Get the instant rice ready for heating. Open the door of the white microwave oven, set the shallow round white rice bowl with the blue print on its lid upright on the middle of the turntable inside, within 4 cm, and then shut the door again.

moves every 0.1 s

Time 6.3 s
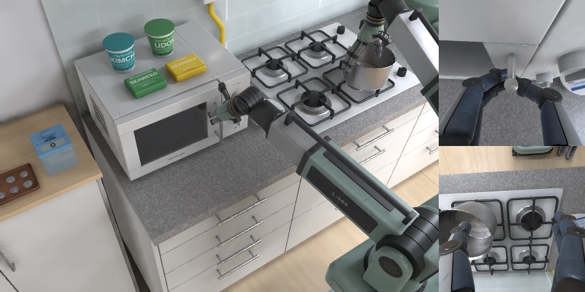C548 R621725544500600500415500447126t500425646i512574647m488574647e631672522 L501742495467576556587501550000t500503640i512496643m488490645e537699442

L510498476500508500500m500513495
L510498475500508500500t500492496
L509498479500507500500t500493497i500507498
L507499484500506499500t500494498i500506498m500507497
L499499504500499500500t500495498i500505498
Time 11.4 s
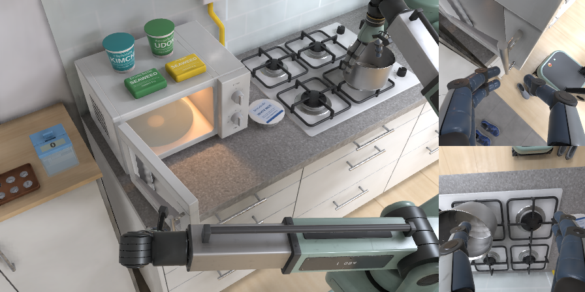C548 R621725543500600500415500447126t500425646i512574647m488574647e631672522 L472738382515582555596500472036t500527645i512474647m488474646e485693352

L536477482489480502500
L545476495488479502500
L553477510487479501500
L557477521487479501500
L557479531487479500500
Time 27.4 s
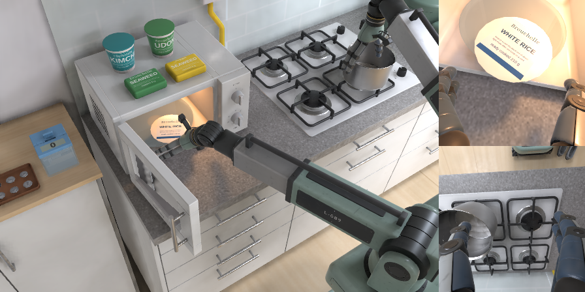C548 R621725544500600500415500447126t500425646i512574647m488574647e631672522 L470764488457570557577495564126t500589637i512412638m488412638e515720438

L509499489
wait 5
L501499500
hold
hold
L501499500501499499500t500486508i500511507m500513508
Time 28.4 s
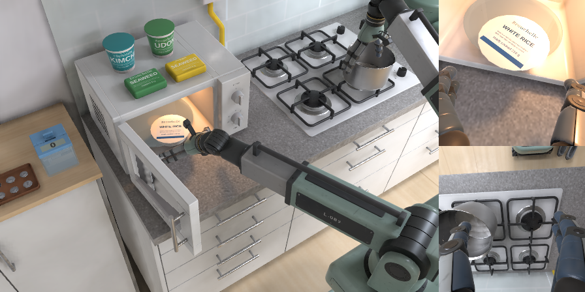C548 R621725544500600500415500447126t500425646i512574647m488574647e631672522 L472764486455567559576494565126t500589637i512412638m488412638e519721434

hold
L501499500502498498500t500487507i500511507m500512507
L501500500502497498500t500492503i500511504m500512503
L500500500503497498500t500494502i500511503m500511502
L500499501503497499500t500495500i500510501m500513500
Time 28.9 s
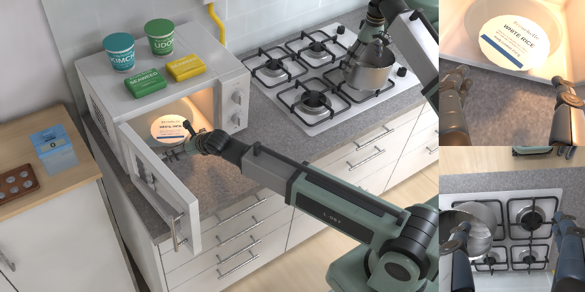C548 R621725544500600500415500447126t500425646i512574647m488574647e631672522 L472764486455567559574491566126t500573645i512427646m488429646e519721434

L497499504503497499500t500496500i500513500m500512500
L494499508502498499500t500494500i500512500m500512500
L490499513501499499500t500490500i500512500m500513500
L487499516t500490500i500512500m500513500
L485499518t500491499i500512500m500512500
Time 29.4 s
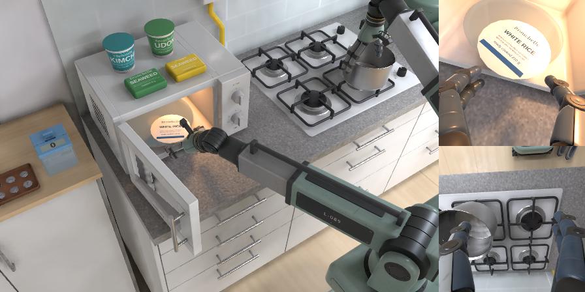C548 R621725544500600500415500447126t500425646i512574647m488574647e631672522 L469764489454566560572488568095t500561646i512447647m488450646e517722437

L485499518t500492499i500512500m500512500
L485499518t500496500i500501500m500506500
L485499518t500492502i500508500m500507500
L484499518t500479501i500517499m500514498
L484498518t500469498i500526497m500521496
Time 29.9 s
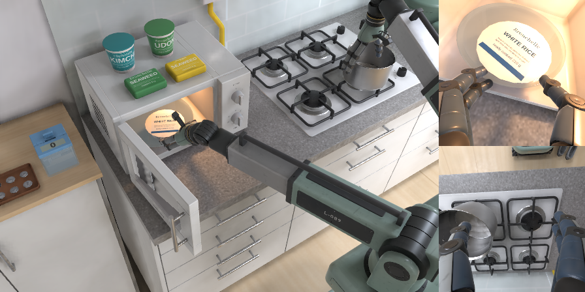C548 R621725544500600500415500447126t500425646i512574647m488574647e631672522 L463764497455566560572488568071t500549647i512458647m488464646e510722444

L484498518
L485498518t500470489i500529492m500526493
L486499517t500480493i500522495m500522496
L488499515t500494498i500500501m500501502
L490499511t500523506i500473506m500473506
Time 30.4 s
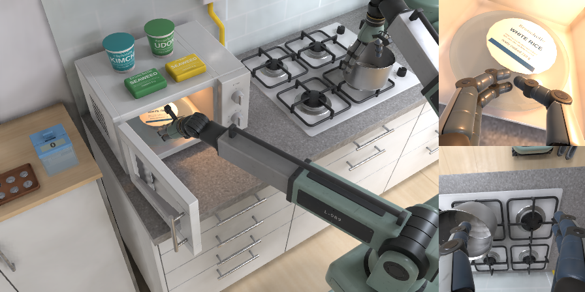C548 R621725544500600500415500447126t500425646i512574647m488574647e631672522 L457764504455566560572488568002t500511639i512491641m488494641e503722452

L501499499t500525507i500466506
hold
Li500494500
Li500503499
hold
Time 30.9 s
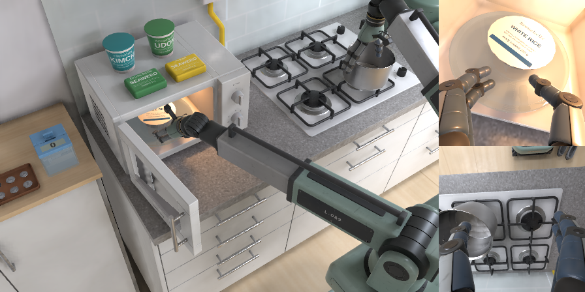C548 R621725544500600500415500447126t500425646i512574647m488574647e631672522 L457764504454566560572488568055t500536646i512462647m488465646e504722451

Lt500497500i500502500m500502501
L505499493t500488500i500512500m500512500
L513499483t500488500i500512500m500512500
L519492469499503501500t500488500i500512500m500512500
L522481458499508503500t500494500m500505500
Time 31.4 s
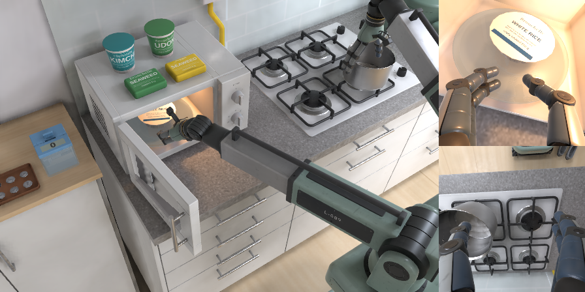C548 R621725544500600500415500447126t500425646i512574647m488574647e631672522 L460764500455566560573488568032t500524646i512474647m488476647e507722447

L519467452498512504500t500496500i500505500m500505500
L516456451497516505500i500501500m500501500
L512448454495518505500t500494498i500504499m500504499
L509443457494519505500t500499500i500503500m500501500
L507440459494518504500t500501500
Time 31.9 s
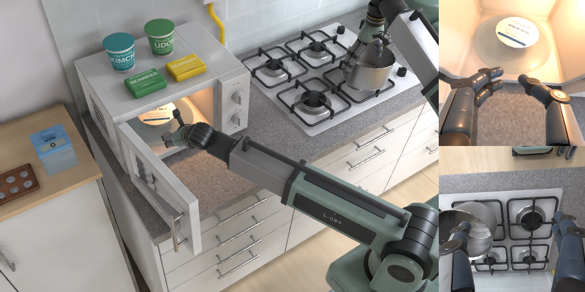C548 R621725544500600500415500447126t500425646i512574647m488574647e631672522 L467747480463566565586497551020t500518645i512480646m488481646e510707427

L505439460495516502500
L503440459496515500500
L501440458496514499500
L496442456496514498500
L492445453496514498500
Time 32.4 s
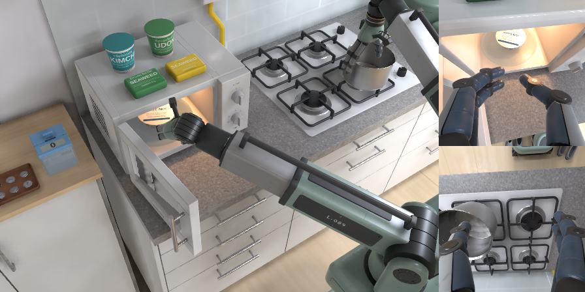C548 R621725544500600500415500447126t500425646i512574647m488574647e631672522 L468722463477570568595501532023t500520645i512481647m488481647e504686412

L486451449496514499500
L482457446496515499500
L477466442496515499500
L474475438496516499500
L473487435496516499500
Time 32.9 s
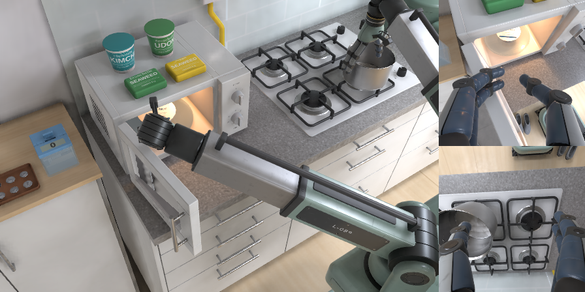C548 R621725544500600500415500447126t500425646i512574647m488574647e631672522 L461706440492574567599501511023t500520645i512481647m488481647e488669394

L473497434497516499500
L478509436497516500500
L484520438497516500500
L494532445496516500500
L503541453496515500500
